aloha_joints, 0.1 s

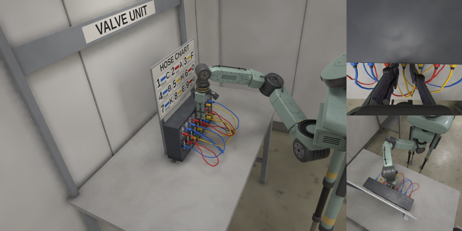R joints 52 115 -75 83 112 -104 37, 757 -51 180, 6 0 -100, 0 -100 0, 26. Torso joints 590. Base. Camera 267 990 934, 46 -70 -54, -87 -48 -11
[0.909, 2.005, -1.305, 1.443, 1.947, -1.812, 0.642, 0.22, 0.590, 0.000, 0.000, 0.000]

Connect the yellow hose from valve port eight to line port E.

[0.972, 2.020, -1.248, 1.469, 1.974, -1.852, 0.632, 0.22, 0.589, 0.000, 0.000, 0.000]
